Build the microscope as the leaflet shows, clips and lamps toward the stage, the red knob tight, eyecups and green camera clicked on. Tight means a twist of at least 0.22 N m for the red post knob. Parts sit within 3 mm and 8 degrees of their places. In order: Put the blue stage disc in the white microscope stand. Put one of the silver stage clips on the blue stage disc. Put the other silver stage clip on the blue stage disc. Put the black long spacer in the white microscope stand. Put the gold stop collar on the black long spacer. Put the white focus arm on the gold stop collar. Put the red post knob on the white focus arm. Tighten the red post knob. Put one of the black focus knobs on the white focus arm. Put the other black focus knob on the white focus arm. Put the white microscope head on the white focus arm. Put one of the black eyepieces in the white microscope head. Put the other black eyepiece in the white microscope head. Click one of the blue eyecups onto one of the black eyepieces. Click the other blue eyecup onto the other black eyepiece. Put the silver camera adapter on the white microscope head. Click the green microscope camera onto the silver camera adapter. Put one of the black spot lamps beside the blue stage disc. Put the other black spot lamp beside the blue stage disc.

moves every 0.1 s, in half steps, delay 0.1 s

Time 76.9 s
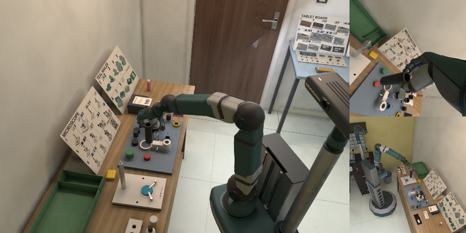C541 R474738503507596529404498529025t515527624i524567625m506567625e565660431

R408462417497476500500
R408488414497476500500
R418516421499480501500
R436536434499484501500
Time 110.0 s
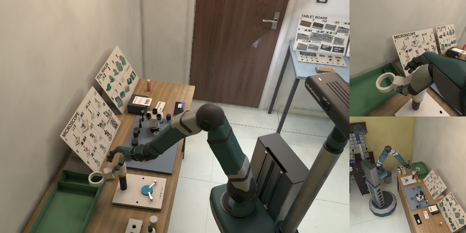C541 R438775475440575473458500591050t515514624i524579626m506579625e536670441

R486478494513484485500t500513500i500488500m500488500
R468460487526466472500t500512500i500488500m500488500
R444470474536450462500t500511500i500487500m500488500
R427490465542438460500t500510500i500489500m500489500
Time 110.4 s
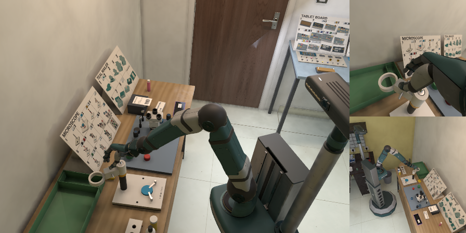C541 R434770473456586475442495581027t515526624i524568626m506568625e537669440

R428512466543434461500t500509500i500494500m500495500
R444528471542434465500t500503500i500496500m500496500
R465540478534444472500t500501499i500497499
R479544487523460481500t501507497i499494498m500495498
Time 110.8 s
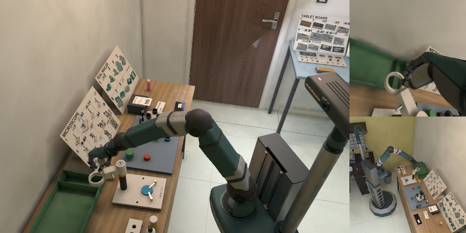C541 R422774467492599492410497542010t515534624i524559626m506559625e526675440

R490536493513478490500t500503499i500498499m500499499
R497524497506492497500t501508498i500497499m500497498
R500510497t501511497i499495499m500496498
R499502499500500500500t501512496i499494498m500495498
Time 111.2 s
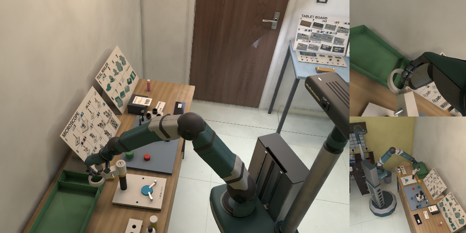C541 R420781466500600500404500528000t516543622i523554624m506555623e520680440

R500500500t501507498i499497499
Rt499491503i501505501m500504503
hold
hold
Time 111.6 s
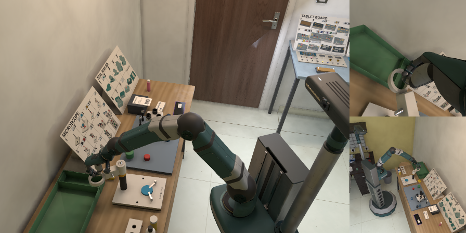C541 R420781466500600500404500528000t515541623i523556625m506555624e520680440

R500522497t500497501
R504540490
R519532471500496500500
R536510451500492500500
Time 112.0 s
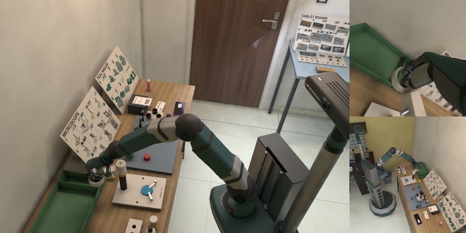C541 R422787463500600500404500527006t515536624i524558625m506557626e518681440

R549500444500492500500
R555500450500494500500
R560502458500494500500
R564500466
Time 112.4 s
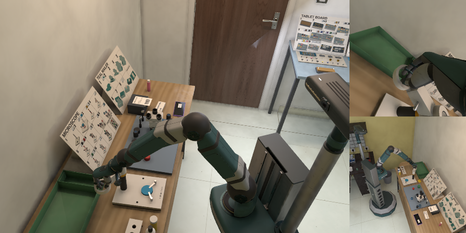C541 R434787453499600500402499522006t515536624i524558625m506557626e526674435

R570498474t500499500
R571500484
R571500495499502499500
R572500505499506499500
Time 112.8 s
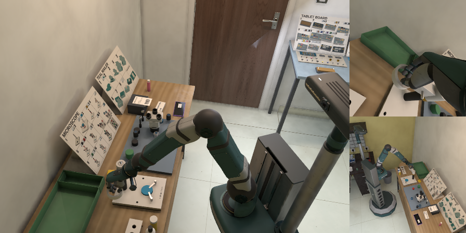C541 R447787449499600500402499522006t515536624i524558625m506557626e533670434

R572500517499508499500
R567500526500510500500
R563502536501512499500
R560502545500514497500
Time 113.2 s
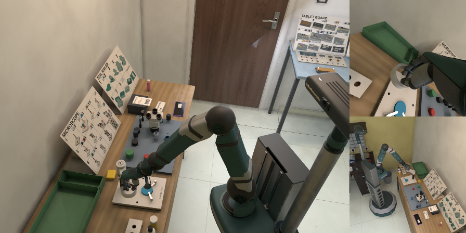C541 R463787453499600500404499528006t515536624i524558625m506556625e543665433

R551502556499518499500m500503500
R543502567499520499500
R531502573499520499500m500507501
R524504574497520497500m500509502
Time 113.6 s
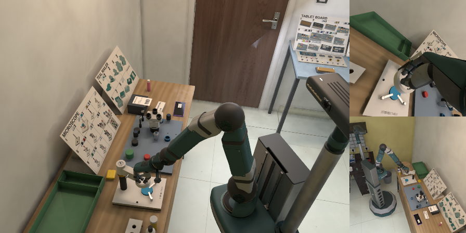C541 R474787464499600501408499540004t515536624i524558625m506552623e549663434

R514504570499518496500m500509503
R508504562500514497500m500508503
R502502551499512499500
R501500541499508499500
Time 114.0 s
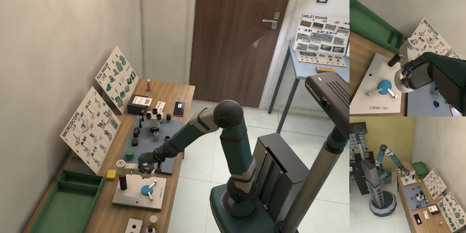C541 R477787477499600500414499551008t515536624i524558625m506560626e550664438

R501500533501506499500
R501502521m501501501
hold
R500500500500500500500m500499500
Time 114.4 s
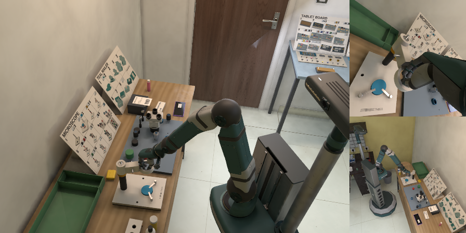C541 R477787482500600500416500554009t515536624i524558625m507561626e548665440

Rm500499500
Rm500498499
Rm500498499
Rm500498499
R500496500t500493500i500506500m500505499
R501470501t500482500i500518500m500517500
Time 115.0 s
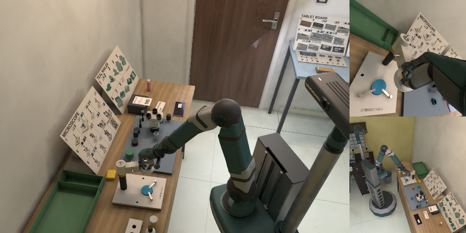C541 R477787482500600500416500554008t515536624i524558625m507559625e548665440

R501444507500502500500t500480500i500519500m500520500
R498440530496512501500t500483500i500514500
R492454561492520500500t500492500
R487482593490528501500t500498500
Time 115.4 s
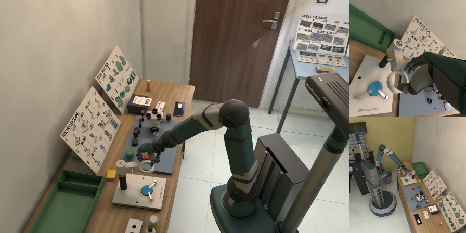C541 R477778485499600499418500558046t515516624i524577625m507578625e554662437

R488512617490532501500
R493544619493530504500
R495568610497528508500
R501584599500528511500
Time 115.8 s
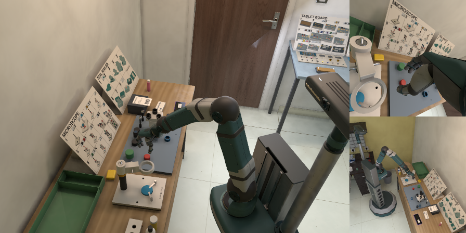C541 R474779507497600492433504574050t515514624i524579625m507580625e546667448

R507592588498528513500
R507592565498524513500
R506588544501516510500
R505574523500508506500
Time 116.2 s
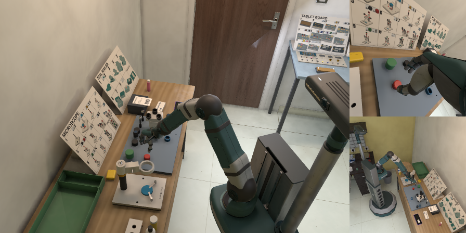C541 R473798525488599491449502586050t515514624i524579625m507580625e536679465

R504560507500504503500
R503542503
R501524501
R501512499
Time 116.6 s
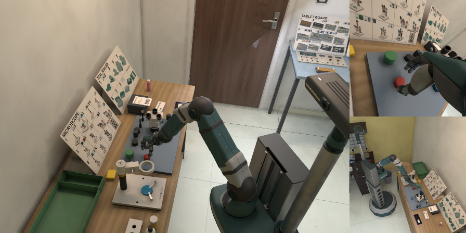C541 R474811528485598491453501588050t515514624i524579625m507580625e531687472

hold
hold
hold
R501518501
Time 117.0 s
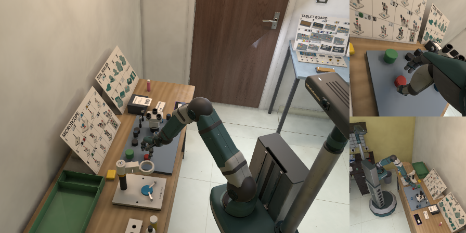C541 R474813528485598492452500588050t515514624i524579625m507580625e531688472

R503536500
R501536499
R500526500
R500512500
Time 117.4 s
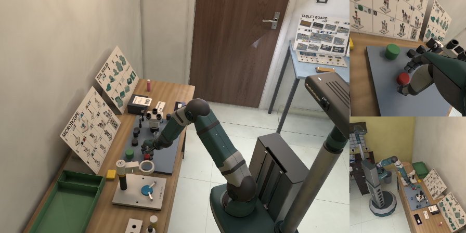C541 R474819528485599491452500588050t515514624i524579625m507580625e529692475

R500504500
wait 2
Rt500506500i500495500m500495500
hold
Ri500495500m500495500
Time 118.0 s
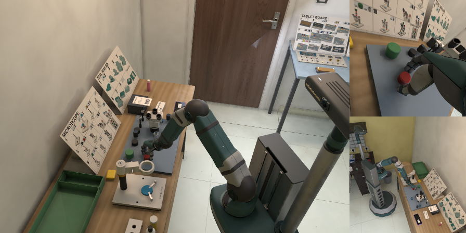C541 R474820528485598492452500588048t515515624i524578625m507578625e528693475

Rt500504500i500495500m500495500
Rt500504500i500495500m500495500
Rt500504500i500495500m500495500
Rt500504500i500495500m500495500
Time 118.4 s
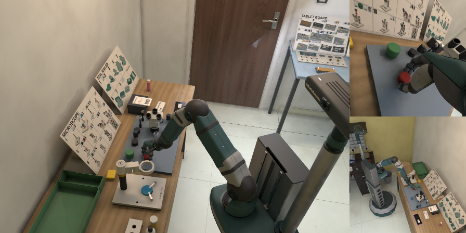C541 R474820528485598492452500588034t515522624i524571625m507571625e528693475

Rt500499500i499500500m500495500
Rt501504499i499498499m500499499
Rt501512497i499495498m499497498
Rt501518496i499493499m499495498
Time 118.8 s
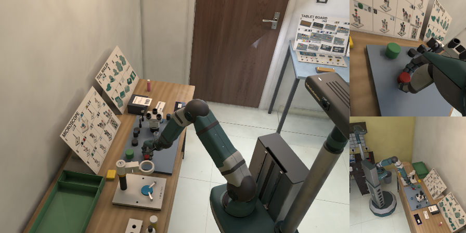C541 R474820528485598492452500588032t515522625i523569625m507568625e528693475

Rt501513497i500495499m500495499
Ri499493499
Rm500494498
R500498500
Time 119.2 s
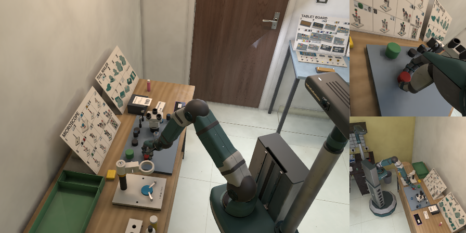C541 R474820528485598492452500588029t515525624i524569625m507569625e528693475

R500484500
R500472500
R501474499
R501482499
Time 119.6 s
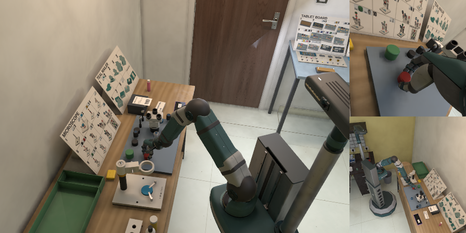C541 R474817528485598492452500588029t515524624i523569625m506568625e529691474

R500492500
R499496501
hold
hold
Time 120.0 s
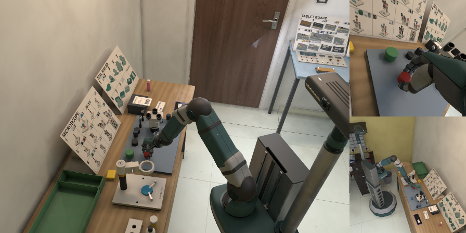C541 R474815528485598492452500588029t515524624i523569625m506568625e530689473

R497462494500498500500
R493424484500496500500
R488402470500494500500t500513497
R481396457499492499500
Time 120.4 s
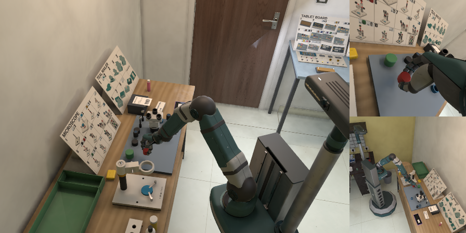C541 R473804525485599492451500587029t515524624i523569625m506568625e533684469

R475394452497490497500t500515497i499492498m500494498
R471394447497488497500t501516496i499491497m500493497
R470392449497488497500t501517496
R467392449497488497500
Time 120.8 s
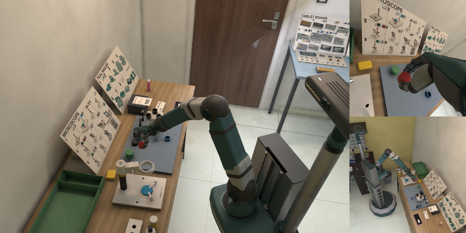C541 R468781515487599490444501583028t514524624i523568625m507568625e541672455

R463396444497486497500t502517496
R460404436497486497500
R453420423497484500500
R448440412497484503500
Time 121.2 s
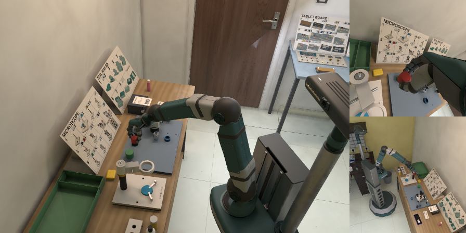C541 R461759503490599487436503577028t514524624i523568625m507568624e549665444

R446470407499484504500
R449498410499484504500
R459524429499488504500
R471544450499492504500
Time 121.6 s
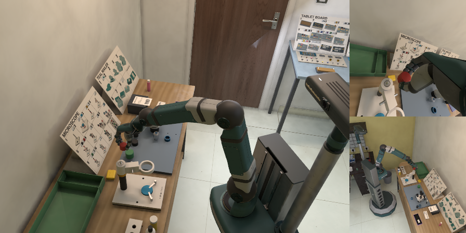C541 R450754484489598485427502568028t514525624i523568625m507568624e550664438

R483550471
R493546487
R497534494
R500522497
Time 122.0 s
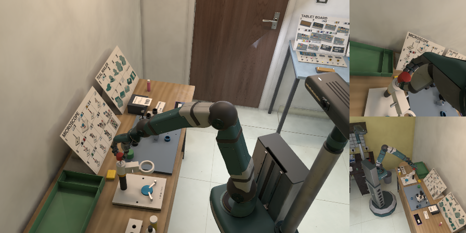C541 R448764479488598484425502566028t514525624i523568625m507568624e545665438

R501510499500500500500
hold
hold
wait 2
R499508501501496499500
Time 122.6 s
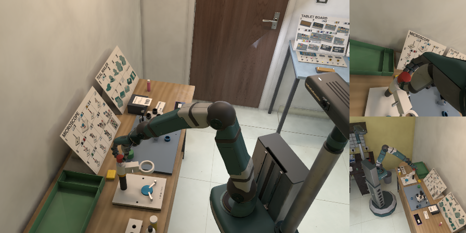C541 R448766479488598484425502566028t514525624i523568625m507568624e544666439

R497516500504492496500
R497516500
R500514500
R503514500
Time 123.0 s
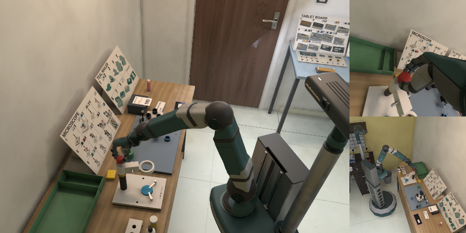C541 R447769479490598485423502564028t514524624i523568625m507568624e542667440

R500512500t502512497i499494499m500496499
R500506500
hold
R500500500
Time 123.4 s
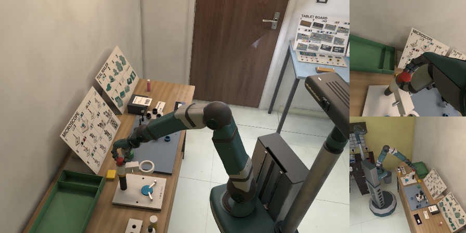C541 R448771479490598485423502564029t515524624i523568625m507568624e541667440

hold
Rt501509498i500495499m500497499
Rt500503500i500498500m500499500
R500498500t500499500i500501500m500501500
Rt500497500i500503500m500503500
R500494500t500495500i500505500m500505500
R500482500t500483500i500517500m500517500
R500472500t500474500i500527500m500527501
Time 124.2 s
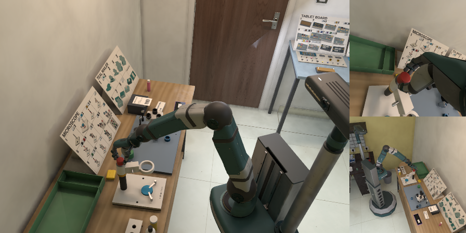C541 R447770479490598485423502564039t515519624i524573625m507573625e541667440

R500474500t501471499i500526500m500529501
R500482500m500520500
Ri500507499
Ri500504499
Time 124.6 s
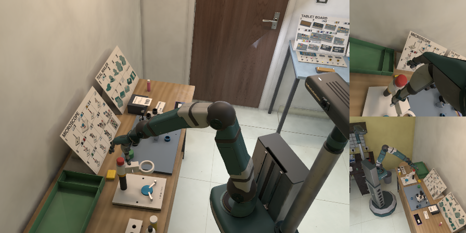C541 R447765479490598485423502564096t515489623i524603625m507605626e544666439

hold
hold
R473512490520474503500
R448524478538452508500
R434522478534458506500
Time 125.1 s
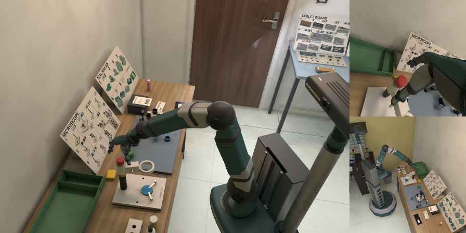C541 R445766479490599490418497557096t516488623i524605625m507606626e542666439

R437512486520474503500
R453506509508490503500
R471502534503502503500
R481500544500506500500
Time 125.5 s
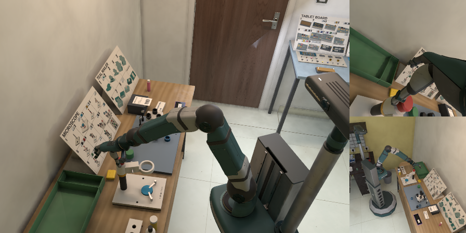C541 R433769478488599505408487537096t516488623i524605625m507606626e534671440

R487500546500508500500t497501500
R505500545501508501500t491502501
R528500540501508501500t489501501
R544504516t487495499
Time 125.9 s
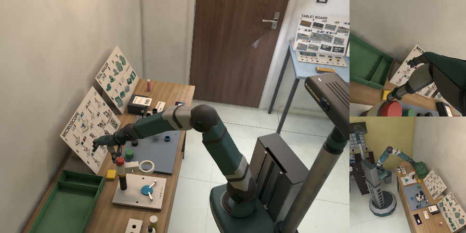C541 R430769487487599506411486543096t527492624i524605625m507606626e531673444

R545502489t488491497
R533502465501496499500t492488496
R515500452499494499500t498489496
R491500453499492499500t503491498
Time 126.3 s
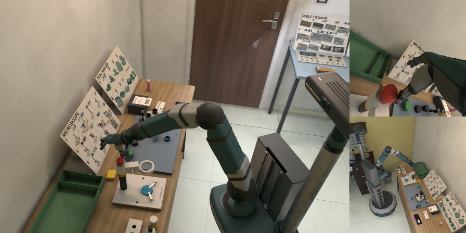C541 R438769486487599507411486543096t505489622i524605625m507606626e537669442

R471502464500492500500t508495500
R459502487t509500502
R457500511t511507504
R470500532500504500500t508513507
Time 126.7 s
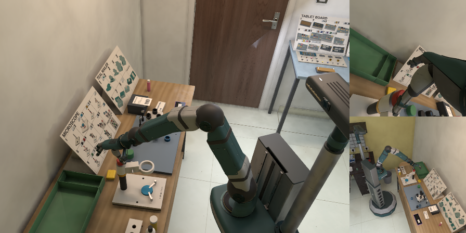C541 R434770480487599506409486539096t510474616i524605625m507606626e534671441

R488502545500506500500t500516507
R513502543500508500500t495515506
R533502532501506501500t486512505
R544508505t482503502
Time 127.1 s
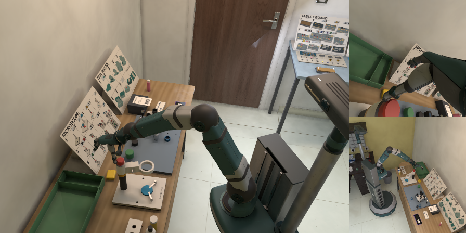C541 R431769488488599505411487544096t537491623i524605625m507606626e532673444

R540504475t484492498
R523502452501492499500t486487496
R504502443501490499500t493483495
R480502453500492500500t501484496
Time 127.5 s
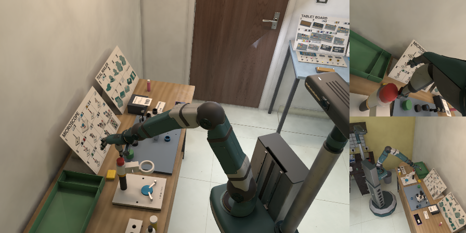C541 R438770487487599506411486544090t505501625i524605625m507606626e536670443

R462500470497494500500t512489499
R456500498t517498502
R460500525500502500500t516508506
R478500544501506501500t508515508
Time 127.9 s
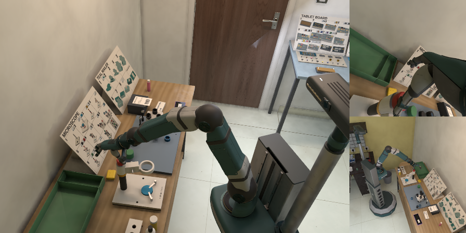C541 R432770481488599505409487539096t515471615i524605625m507606626e532672442

R501500547501508501500t499520509
R523502539501508501500t493519508
R539506520501504501500t485514506
R543510492t477506504
